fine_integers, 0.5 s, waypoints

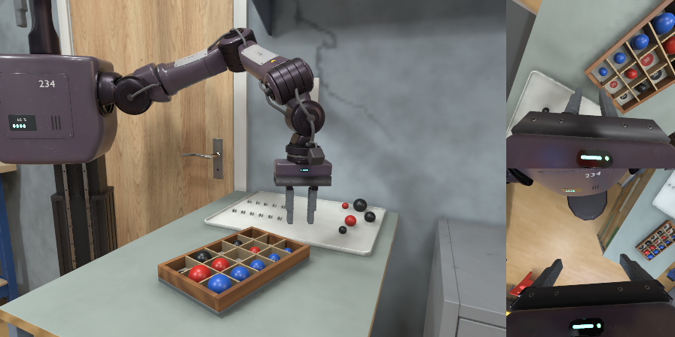R 307 17 470, 0 0 -100, 0 100 0, 110. L 373 613 85, 0 0 -100, -6 -100 0, 32. Base. Camera 1054 442 336, -97 10 -21, 10 99 1
30731,1668,46996,2,-31383,2,11000,37350,61306,8456,31361,-931,59,3186,0,0,0

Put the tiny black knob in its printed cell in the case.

30699,1663,46989,3,-31377,-4,11000,28160,74292,6957,31408,959,-5,3186,-1,-2,4
